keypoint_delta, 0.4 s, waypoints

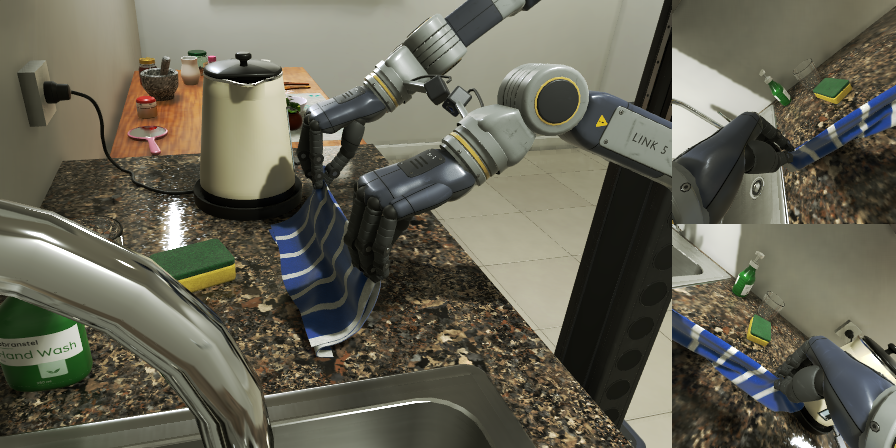R -12 316 717, -23 97 -7, -94 -24 -25, 0, tips 15 39 125, 22 50 125, 4 47 125, -12 47 122, -28 49 109. L 46 315 505, -23 97 -6, 94 24 26, 0, tips 15 -44 125, 23 -54 127, 2 -48 125, -12 -47 122, -28 -49 109. Camera 413, 2 48 88, 100 -3 0

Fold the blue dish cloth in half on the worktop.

R521536506534503509533509509t505540477i497476487m501489493r500500500l500500500 L521537505534503510533509510t506458476i495527487m503511493r500499500l500500500
